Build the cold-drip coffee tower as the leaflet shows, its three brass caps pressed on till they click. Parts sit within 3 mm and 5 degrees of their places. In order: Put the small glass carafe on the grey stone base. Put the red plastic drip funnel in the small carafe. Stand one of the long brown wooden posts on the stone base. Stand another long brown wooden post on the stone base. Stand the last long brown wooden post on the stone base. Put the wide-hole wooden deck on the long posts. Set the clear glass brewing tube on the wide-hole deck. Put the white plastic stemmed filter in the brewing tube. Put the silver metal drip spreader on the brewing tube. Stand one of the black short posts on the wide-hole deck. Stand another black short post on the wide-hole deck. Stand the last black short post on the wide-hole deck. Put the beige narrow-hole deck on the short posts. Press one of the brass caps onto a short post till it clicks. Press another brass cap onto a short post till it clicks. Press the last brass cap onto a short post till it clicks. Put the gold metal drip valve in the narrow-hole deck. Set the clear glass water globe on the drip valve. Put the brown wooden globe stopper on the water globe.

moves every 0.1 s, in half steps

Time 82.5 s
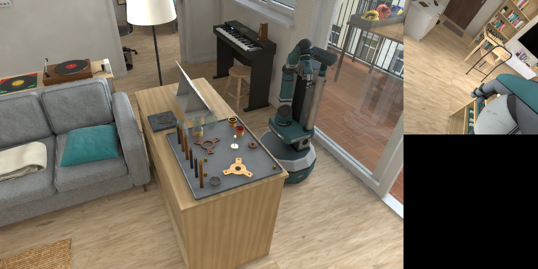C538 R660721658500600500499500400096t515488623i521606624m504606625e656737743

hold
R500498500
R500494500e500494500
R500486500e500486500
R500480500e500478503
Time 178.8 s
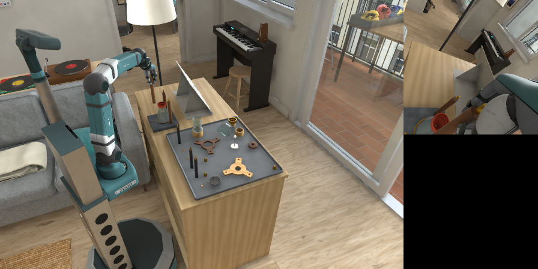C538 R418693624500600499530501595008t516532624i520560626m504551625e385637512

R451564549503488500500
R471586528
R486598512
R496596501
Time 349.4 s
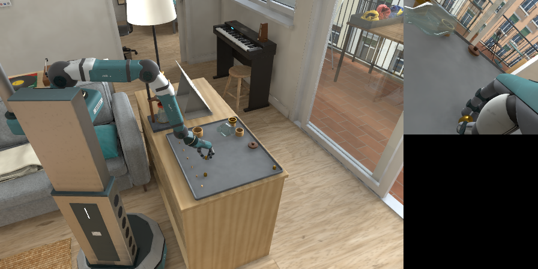C538 R496765537505600501599495513009t516536624i521560625m504559625e437631526

hold
hold
hold
R498488501
R498472501
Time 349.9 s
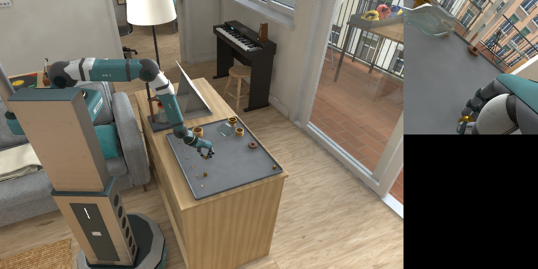C538 R495764537505600501599495513009t516536624i521560625m504559625e437629526

R501456502
R503444500
R501430502t500512496
R498418504
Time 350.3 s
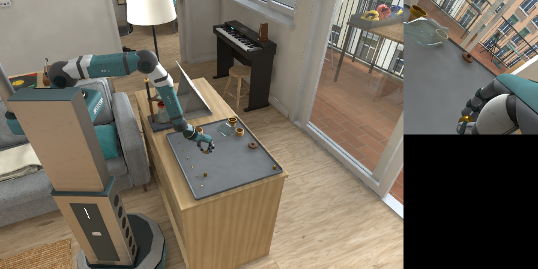C538 R496753537505600501599495513009t516536624i521560625m504559625e437618526

R490410514500496500500t500513495i500490496m501495498
R484410526500494500500t500515495i500489496
R477414540500492500500t501517493i499488495m501494497
R471420549500490503500t501519493
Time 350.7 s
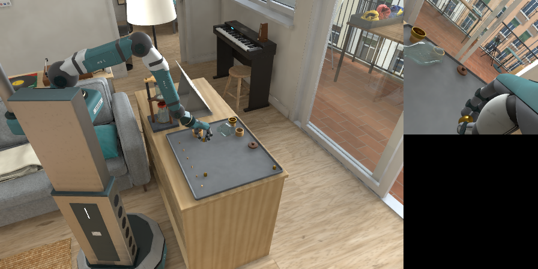C538 R493735542506600501598494517008t515535624i521559625m504559625e433601528

R465426558500486503500
R464432564500486500500
R461434566500484500500
R459434567500484500500
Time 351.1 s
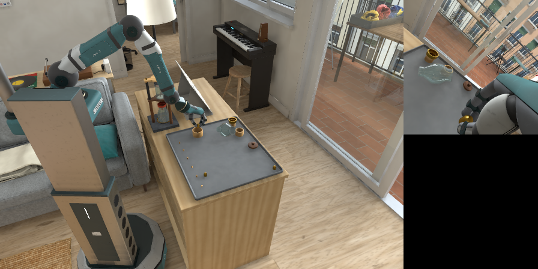C538 R486720554505600501596494526008t515536624i521559625m504559625e425587534

R458434569501484502500
R459436570501484502500
R460438572501484502500
R460438572501484502500
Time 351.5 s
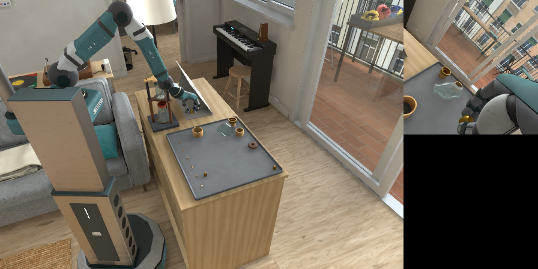C538 R477707568505600502593495537008t515536624i521559625m504559625e416575540

R460438572501484502500
R462436571500484500500
R462436568500484500500
R463434565500484500500
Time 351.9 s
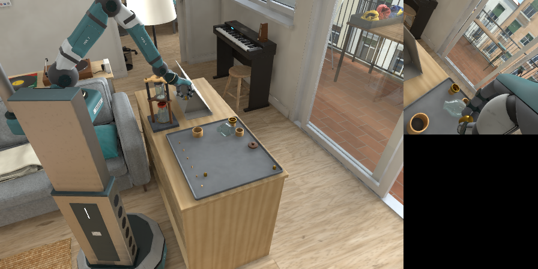C538 R470694582505600502588495548008t515536624i521559625m504559625e405566543

R461436566500484500500
R459438570500484500500
R457442574500482500500
R455448575498482501500
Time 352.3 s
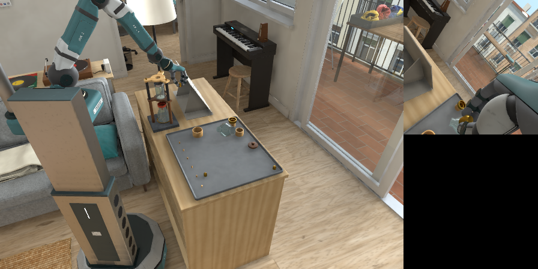C538 R462681596505600503581494558008t515536624i521559625m504559625e395559544

R453458579500482503500
R450464586501482502500
R447474588502480499500
R447484588502480499500
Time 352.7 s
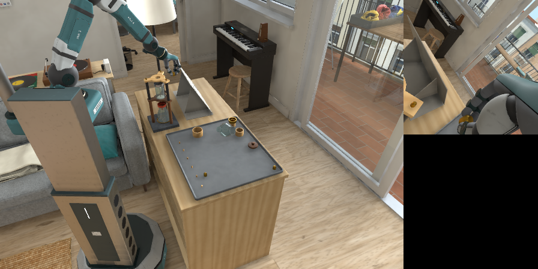C538 R452673612504600503573495568008t515536624i521559625m504559625e388557548

R447492588500480500500
R448496590501482502500
R447498588501482502500t502518494i500488496m500493497
R446500587500482500500
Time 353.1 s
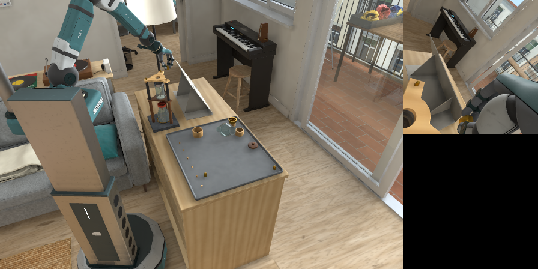C538 R442672630503600504563495578008t515536624i521559625m504559625e385559554

R445498589500482500500
R444502588500482500500
R449508577502484499500
R456518563502488499500
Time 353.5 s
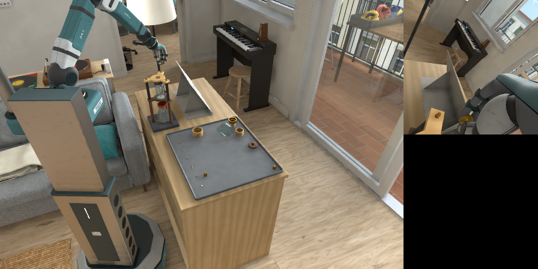C538 R432673647503600504552495585007t515536624i522558625m504559625e383563562

R471532539
R485542520501496502500
R493538507
R497528502
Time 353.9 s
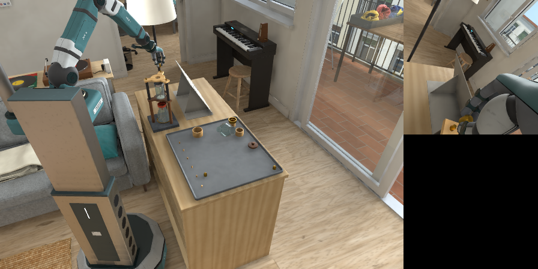C538 R428680653502600504549495587007t515536624i522558625m504559625e384568568

R497514500
hold
hold
hold
R503504500500500500500
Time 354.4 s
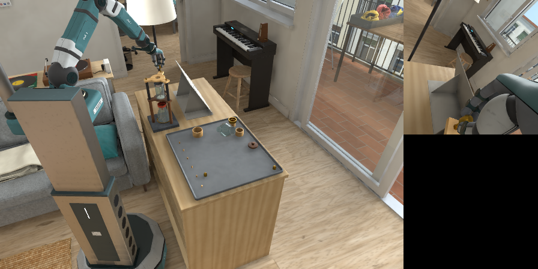C538 R428682653503600504549495587007t515536624i522558625m504559625e384569569

R504510502
R504514502
R504512502t503518493
R501508502
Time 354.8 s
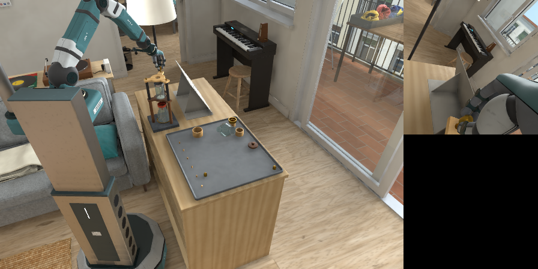C538 R428684653503600504550495587007t515536624i522558625m504559625e385571570

hold
hold
hold
R502502499
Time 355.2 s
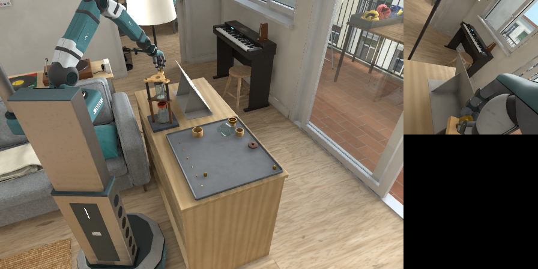C538 R428685653503600504550495587007t516536624i522558625m504559625e385571570

R500504497
R500506497
R500506500
R500508500
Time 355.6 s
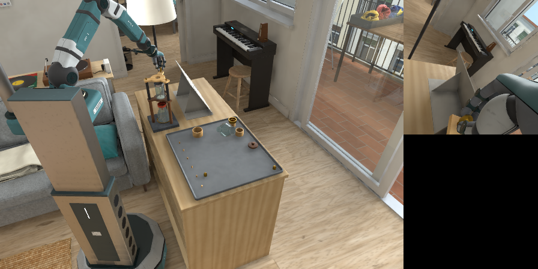C538 R428686653503600504550495587007t516536624i522558625m504559625e385572571

R500508500
R500508500
R500508500
R500508500
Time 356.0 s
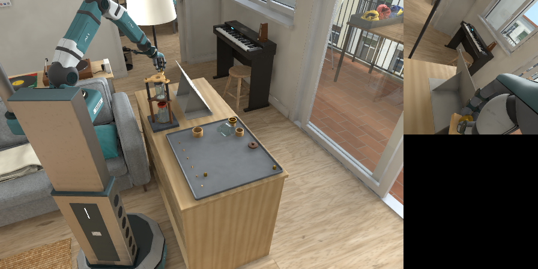C538 R428688653503600504550495587007t516536624i522558625m504559625e386573571

R500506500
hold
hold
R500502500t502520492i498485494m501492497
R501504502t503525489i498482492m501490496
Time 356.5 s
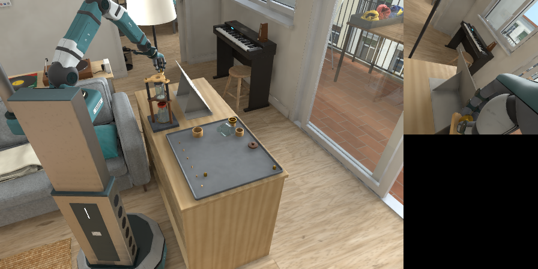C538 R428688653503600504550495587007t516536624i522558625m504559625e386573572

R501506502t503526488m501490495
R500508500
R499508498
R499508498
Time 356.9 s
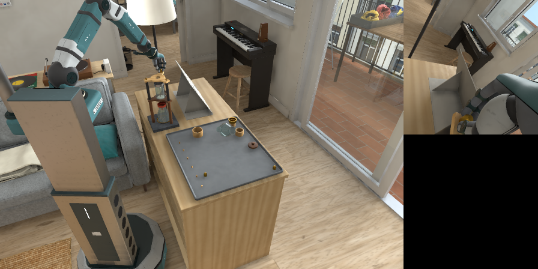C538 R429689653503600504550495587007t516537624i521558625m504559624e386573572

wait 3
R499504498
R499502498
hold
R498498501
R500496500
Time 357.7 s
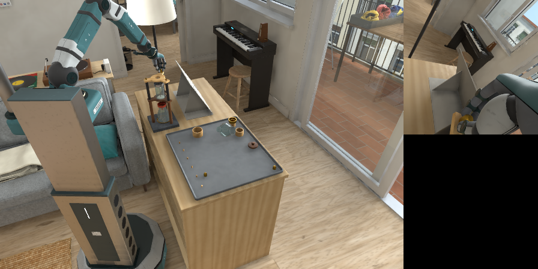C538 R429689653503600504550495587007t516537624i521558625m504559624e386573572

R500494500
R500492500
hold
hold
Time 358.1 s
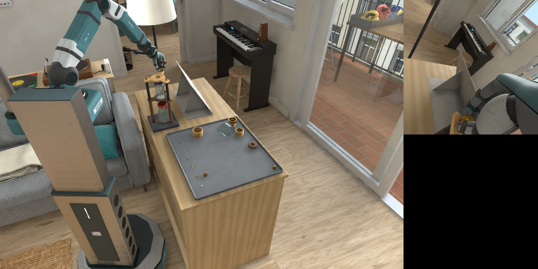C538 R429688653503600504550495587007t516537624i521558625m504559624e386573571

hold
R500502500t502526489i499481491
R500506500
R500506500
R500506500
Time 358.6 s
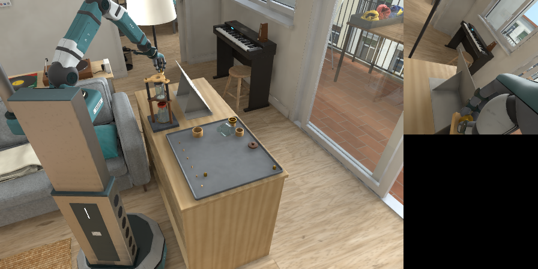C538 R429689653503600504550495587007t515536624i523557624m505559624e386573572

Ri497483492
R499502498
hold
hold
Rt503520492i498487495m500492497
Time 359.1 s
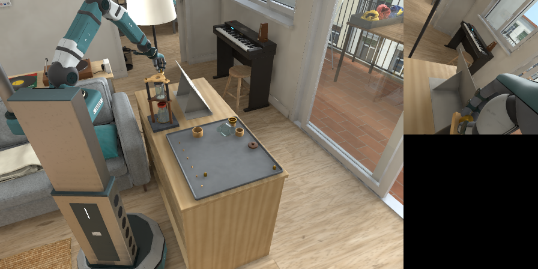C538 R429689653503600504550495587007t515536624i522557624m504559624e386573572

Rt501507498i499496499m500497499
Rt500499500i500501500m500501500
Rt500497500i501503500m501503500
Rt500495500i501504500m501505500
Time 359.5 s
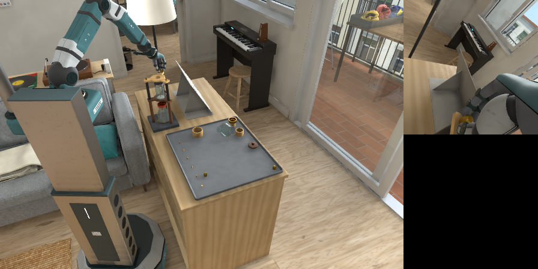C538 R429689653503600504550495587011t515534624i522560625m504560625e386573572

Rt500485500i500514500m500514500
R500502500t500483500i500516500m500514500
Rt500483500i499509500m499508500
Rt500487500
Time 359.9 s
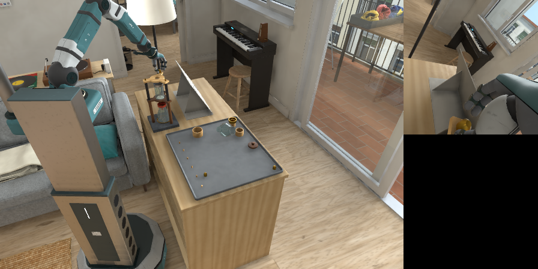C538 R429689653503600504550495587037t515522623i522574625m504574625e386573572

Ri499498500
Rm500499501
Rt501496501
Rt501498501
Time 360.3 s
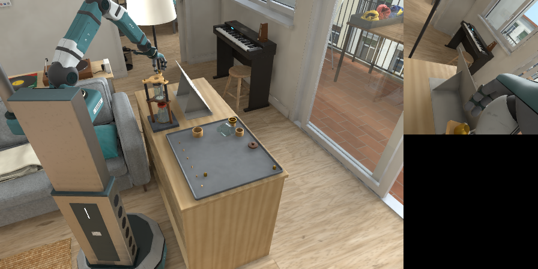C538 R429688653503600504550495587041t515516623i521572625m504573625e386573572

Rt500499502
Rt500500501
Rt500500501
Rt500501501
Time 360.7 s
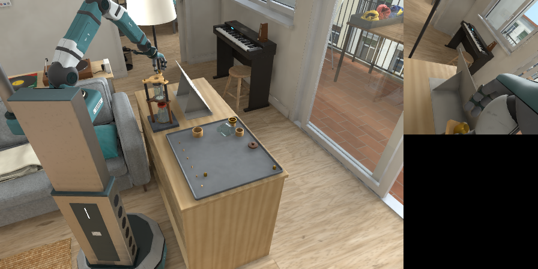C538 R429688653503600504550495587039t516518624i521572625m504573626e386573572

hold
Rt499500501
Rt499500500
hold
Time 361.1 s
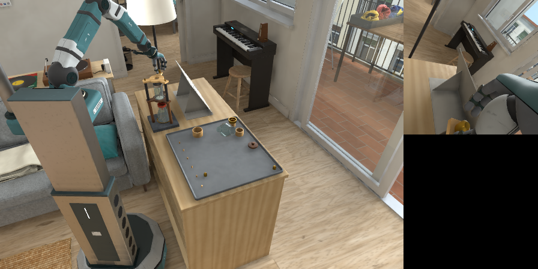C538 R429688653503600504550495587036t515521625i521572625m504573626e386573572

hold
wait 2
R500506500t500497500
R501506502
R502506503
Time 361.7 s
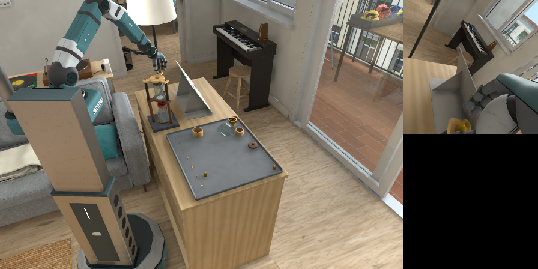C538 R429688653503600504550495587036t515522624i521572625m504573626e386573572

R502506503
R502504503
hold
R501504502
R501504502
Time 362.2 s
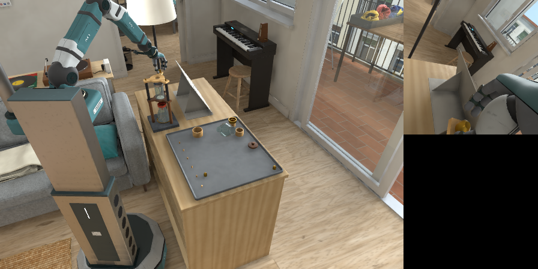C538 R429688654503600504550495587036t515521624i521572625m504573626e386574572

R502504503
R502504503
R501502502
R501500502
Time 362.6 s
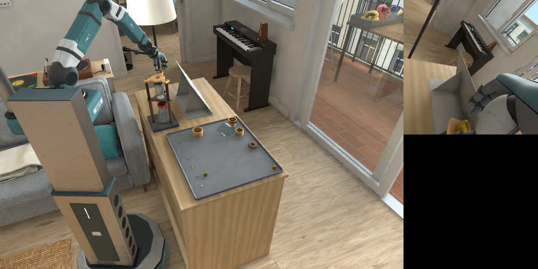C538 R429689655503600504550495587036t515521624i521572625m504573626e386574572

hold
R501498502
R501496502
hold
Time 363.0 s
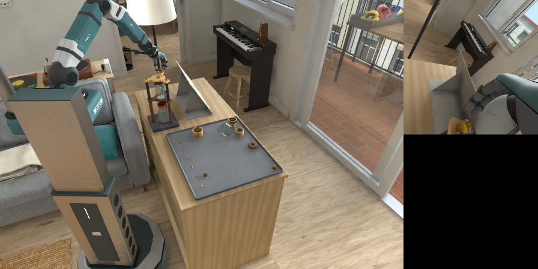C538 R430688655503600504550495587038t515520625i521572625m504573626e386574572

R502496499t500501500
R502496499
R502494499
Rt500501500
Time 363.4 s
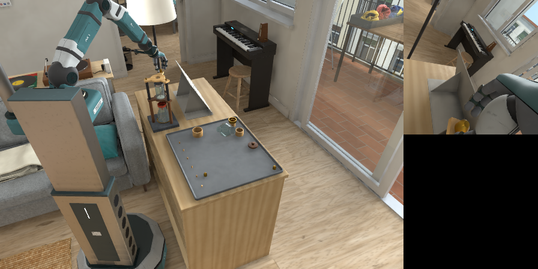C538 R430687655503600504550495587037t515520625i521572625m504573626e386574572

R500498500
hold
hold
R500486500
R498472501
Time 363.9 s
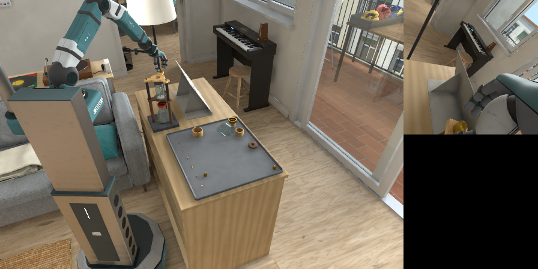C538 R430685655503600504550495587036t515521625i521572625m504573626e386573572

R498458501
R502452499
R509446484500504500500
R518450463500506500500
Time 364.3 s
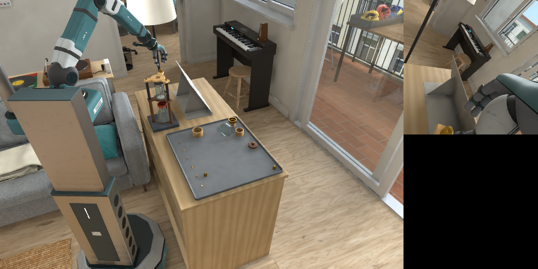C538 R431675653503600504551495586036t515521625i521572625m504573626e384568567

R530472435500512500500
R542496417500514500500
R546508409500516500500
R551506408498518501500
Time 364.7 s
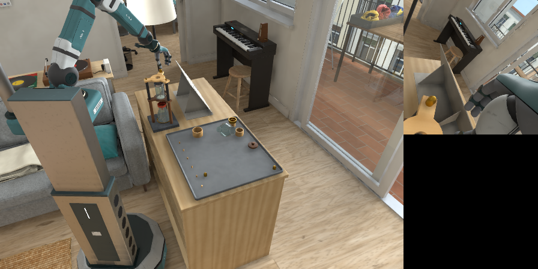C538 R439674637503600505559494580036t515521625i521572625m504573626e385562559

R552502407498518501500
R553502405500518500500
R551504406500520500500
R550508407500520500500
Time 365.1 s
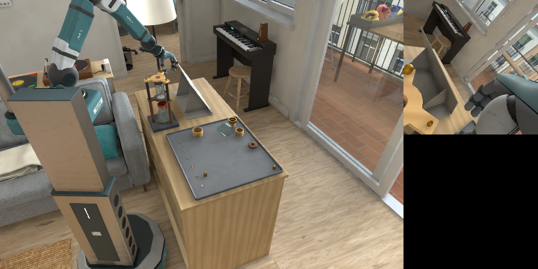C538 R448674618504600504570494571036t515521625i521572625m504573626e388558551

R550512407498520501500
R548518405497520500500
R547524406499520498500
R545530410499520498500
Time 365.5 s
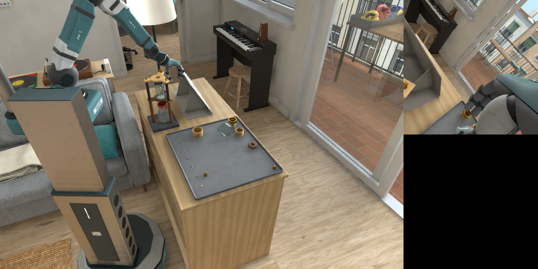C538 R458679599504600504580494560036t515521625i521572625m504573626e391557545

R543538411498520501500
R541544413498520501500
R540550414500520500500
R538552415499518498500
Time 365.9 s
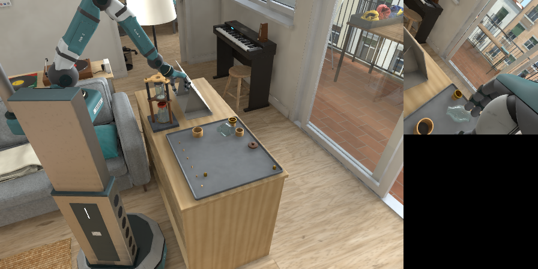C538 R465688582504600503587495548036t515521625i521572625m504573626e399561541

R536556416499518498500
R536556419500518500500t500499500i500501501m500501500
R535556417500520500500
R534554416500520500500
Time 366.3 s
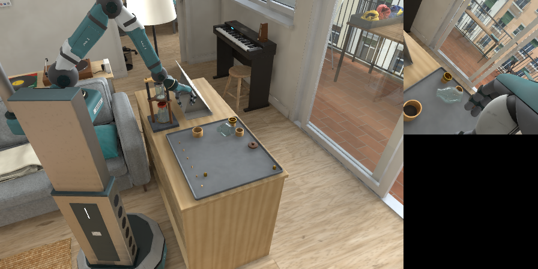C538 R472700566504600502593495536038t515520625i521573626m504573626e409567538

R534554416499518498500
R533554418499518498500
R533554418500518500500
R535552417500520500500
